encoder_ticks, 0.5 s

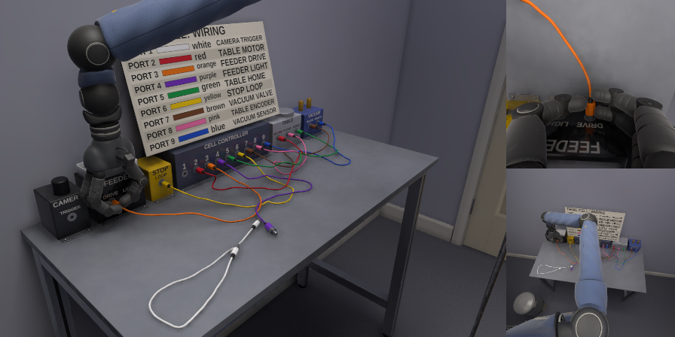R joints 86 17 -110 68 -69 5 75, 908 -85 38, -1 0 -100, 38 92 -1, 7, tips 0 -16 158, 15 9 160, -15 16 160. Torso joints 792. Camera 329 552 505, 33 -85 -41, -93 -36 0
3032,2237,793,2817,1260,2101,2899,7,0,-16,158,15,9,160,-15,16,160,792

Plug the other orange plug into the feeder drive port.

3036,2240,799,2826,1251,2103,2910,22,0,-23,159,15,21,160,-15,22,161,792
